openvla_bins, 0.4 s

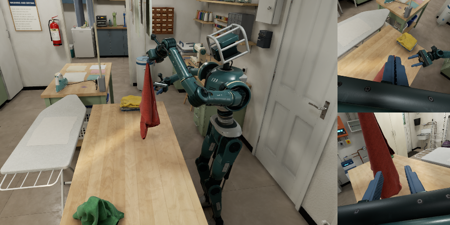R -104 -144 1650, -42 47 -78, -91 -22 36, 45. L -110 -297 1320, -53 20 82, 78 -27 57, 2. Base. Camera 1790, 2 -89 -46

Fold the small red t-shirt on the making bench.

128 129 128 128 129 127 104 128 128 128 128 128 128 0 128 128 128
